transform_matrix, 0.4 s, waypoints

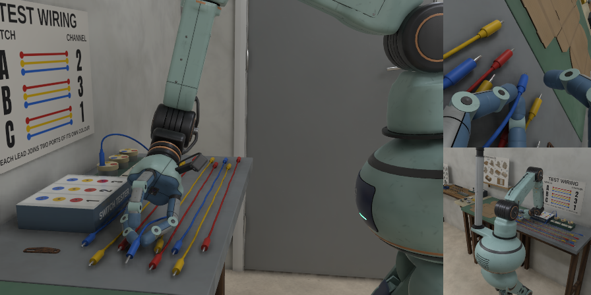R 432 263 28, 1 85 -53, 87 25 42, 21, tips 0 -9 147, 34 19 146, -7 4 146. Base. Camera 224 885 308, 13 -97 -22, -99 -14 0
matrix: -0.495 0.869 0.009 0.432 0.462 0.255 0.850 0.263 0.736 0.424 -0.527 0.028; gripper: 0.021; thumb: 0.000 -0.009 0.147; index: 0.034 0.019 0.146; middle: -0.007 0.004 0.146
base: 0.000 0.000 0.000

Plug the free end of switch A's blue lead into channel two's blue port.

gripper: 0.013; thumb: 0.000 -0.009 0.145; index: 0.021 0.013 0.148; middle: -0.007 0.003 0.146
